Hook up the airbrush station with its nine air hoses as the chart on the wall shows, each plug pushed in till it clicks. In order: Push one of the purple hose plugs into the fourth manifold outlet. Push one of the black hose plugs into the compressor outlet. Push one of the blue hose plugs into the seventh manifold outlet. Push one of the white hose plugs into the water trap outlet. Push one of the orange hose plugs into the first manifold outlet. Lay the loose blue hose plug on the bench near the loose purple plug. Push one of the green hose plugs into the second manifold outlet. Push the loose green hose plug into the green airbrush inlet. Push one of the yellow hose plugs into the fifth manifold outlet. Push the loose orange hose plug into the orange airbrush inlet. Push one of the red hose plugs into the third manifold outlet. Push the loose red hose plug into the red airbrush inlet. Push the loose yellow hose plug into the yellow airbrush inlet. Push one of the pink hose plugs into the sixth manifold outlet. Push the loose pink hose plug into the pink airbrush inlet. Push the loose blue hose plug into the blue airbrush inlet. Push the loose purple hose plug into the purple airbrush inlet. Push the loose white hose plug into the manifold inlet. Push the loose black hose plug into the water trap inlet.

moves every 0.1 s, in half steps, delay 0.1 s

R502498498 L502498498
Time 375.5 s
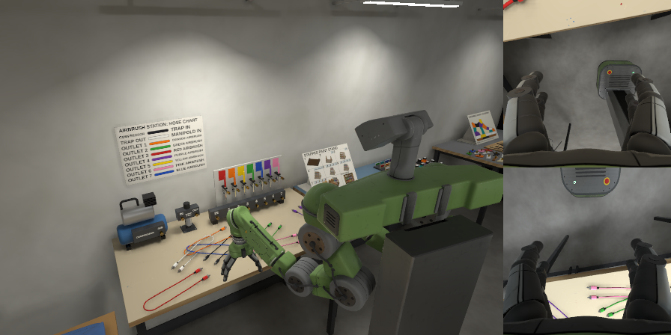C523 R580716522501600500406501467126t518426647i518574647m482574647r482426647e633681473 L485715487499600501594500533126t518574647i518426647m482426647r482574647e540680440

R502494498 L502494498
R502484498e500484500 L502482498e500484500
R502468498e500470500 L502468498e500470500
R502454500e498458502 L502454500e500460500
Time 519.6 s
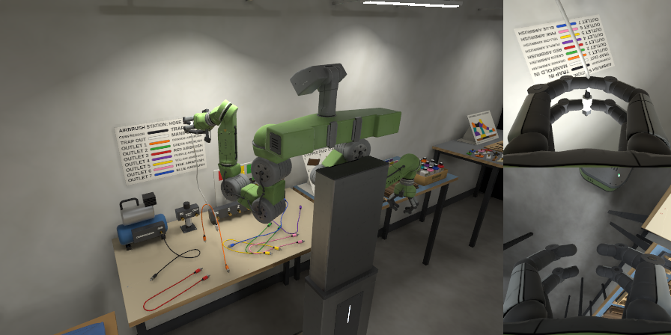C523 R679698567501600499420501559025t519479631i518521631m482521631r482479631e610660546 L430586565428540557430466437000t519506629i518496629m482489628r482511629e481639524

hold
hold
hold
hold
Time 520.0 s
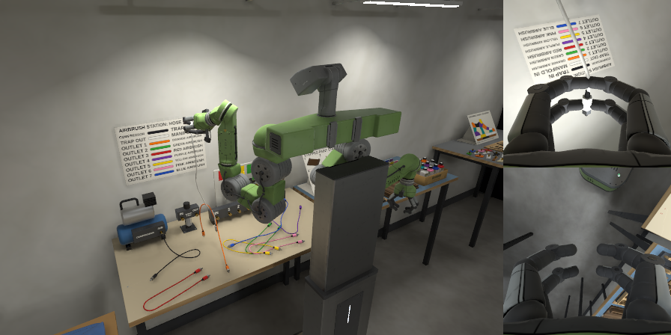C523 R679698567501600499420501559025t519479631i518521631m482521631r482479631e610660546 L430586565428540557430466437000t519506629i518496629m482489628r482511629e481639524

hold
hold
hold
hold
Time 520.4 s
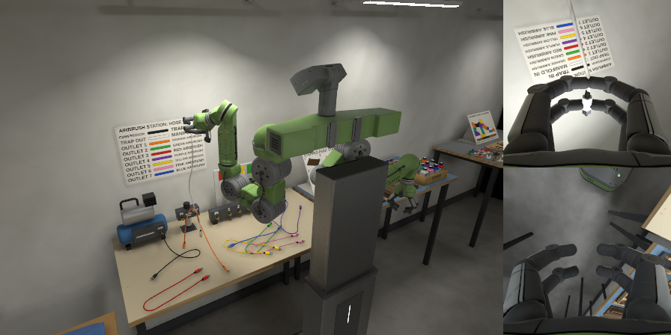C523 R679698567501600499420501559025t519479631i518521631m482521631r482479631e610660546 L430586565428540557430466437000t519506629i518496629m482489628r482511629e481639524

hold
hold
hold
hold
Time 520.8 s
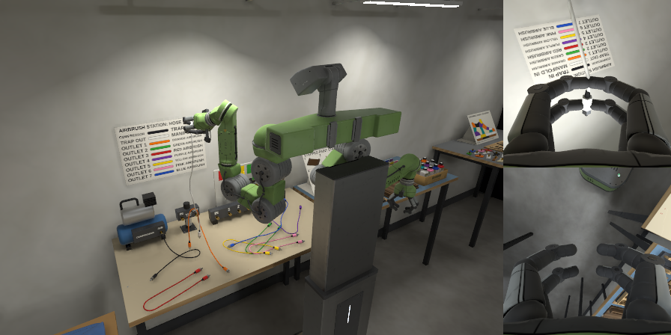C523 R679698567501600499420501559025t519479631i518521631m482521631r482479631e610660546 L430586565428540557430466437000t519506629i518496629m482489628r482511629e481639524

hold
hold
hold
hold
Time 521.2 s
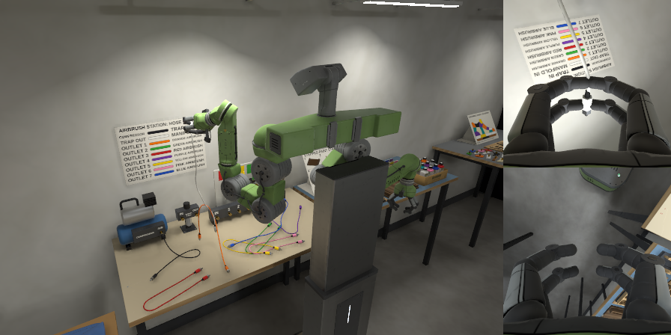C523 R679698567501600499420501559025t519479631i518521631m482521631r482479631e610660546 L430586565428540557430466437000t519506629i518496629m482489628r482511629e481639524

hold
hold
hold
hold
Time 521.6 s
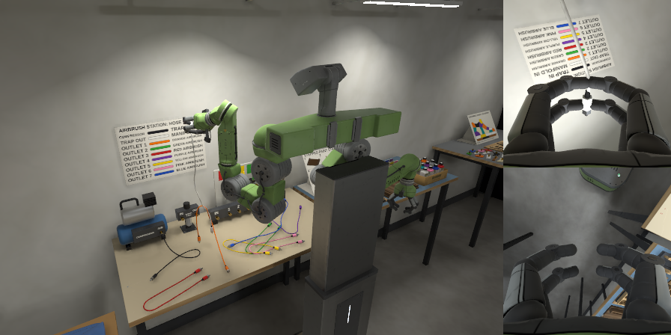C523 R679698567501600499420501559025t519479631i518521631m482521631r482479631e610660546 L430586565428540557430466437000t519506629i518496629m482489628r482511629e481639524

hold
hold
hold
hold
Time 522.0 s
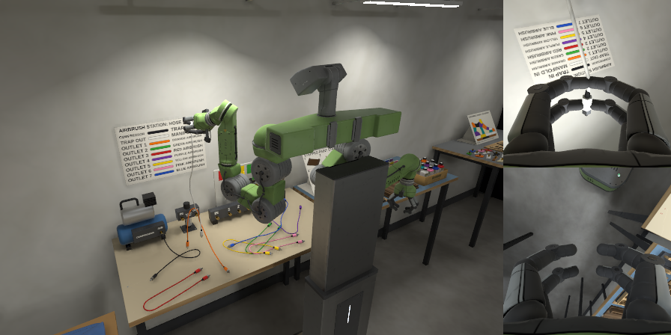C523 R679698567501600499420501559025t519479631i518521631m482521631r482479631e610660546 L430586565428540557430466437000t519506629i518496629m482489628r482511629e481639524

hold
hold
hold
hold
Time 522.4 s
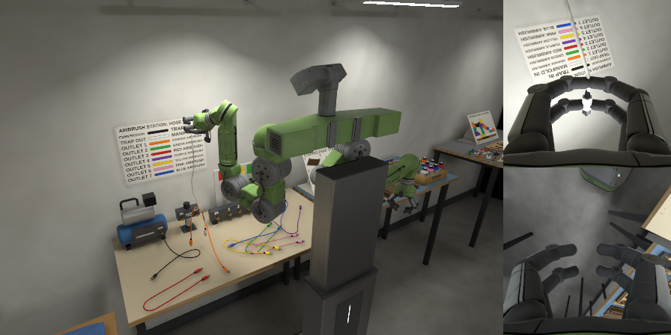C523 R679698567501600499420501559025t519479631i518521631m482521631r482479631e610660546 L430586565428540557430466437000t519506629i518496629m482489628r482511629e481639524

hold
hold
hold
hold
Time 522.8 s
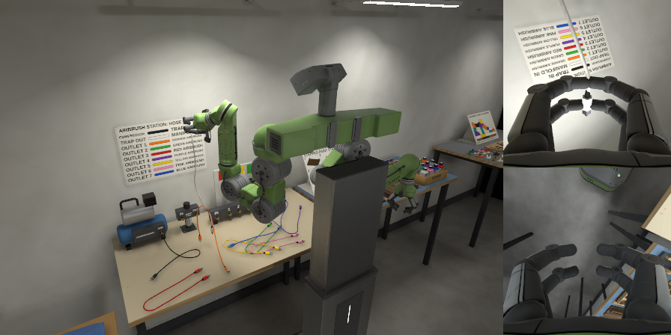C523 R679698567501600499420501559025t519479631i518521631m482521631r482479631e610660546 L430586565428540557430466437000t519506629i518496629m482489628r482511629e481639524

hold
hold
hold
hold
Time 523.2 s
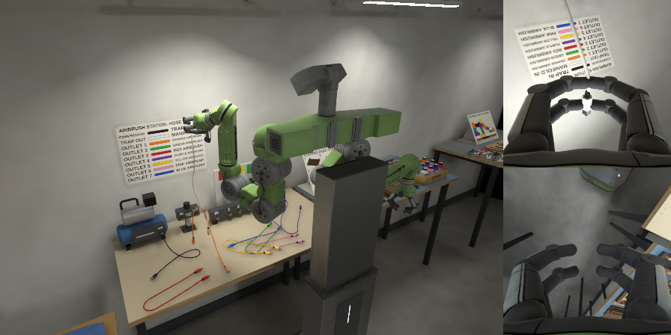C523 R679698567501600499420501559025t519479631i518521631m482521631r482479631e610660546 L430586565428540557430466437000t519506629i518496629m482489628r482511629e481639524

hold
hold
hold
hold
